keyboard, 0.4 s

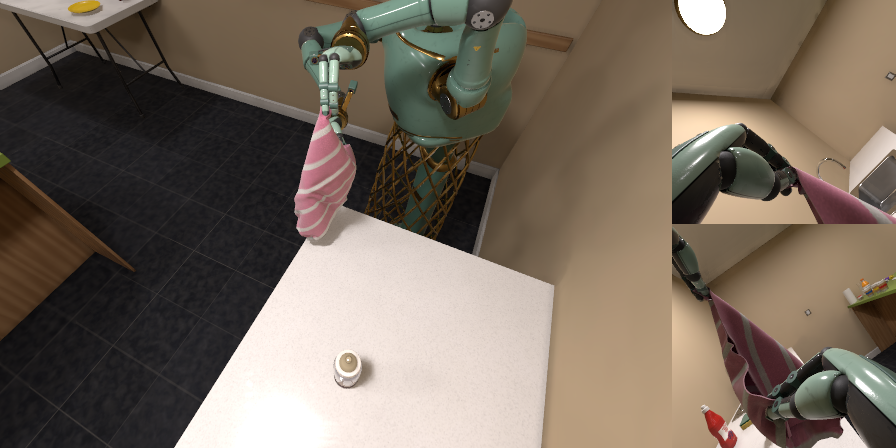R 15 477 532, 52 7 -85, -84 -10 -52, 0, tips 12 34 106, 19 41 105, 3 41 107. L -12 292 420, -10 62 -78, 20 78 59, 0, tips 15 -45 101, 14 -51 107, 3 -38 102. Camera 714, 0 82 57, 100 0 0

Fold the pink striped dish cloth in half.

R> d12 r33 w19 i12 e1 j10 L> d20 f18 s35 i4 e11 j9
